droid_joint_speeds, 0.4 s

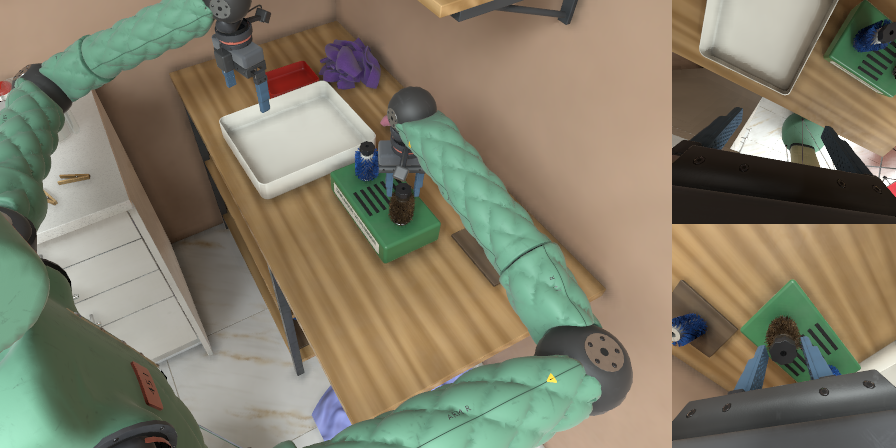R joints 81 22 -80 96 -98 97 27, 767 62 166, -1 1 -100, -72 69 2, 46. L joints 64 65 -43 120 92 -115 52, 631 393 313, 0 0 -100, 0 -100 0, 110. Torso joints 652. Camera 191 -406 974, 40 48 -78, 74 -67 -4

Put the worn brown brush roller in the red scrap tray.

[0.00, 0.00, 0.00, -0.01, 0.00, 0.00, 0.00, 0.63, 0.00, 0.00, 0.00, 0.00, 0.00, 0.00, 0.00, 0.00, 0.000]
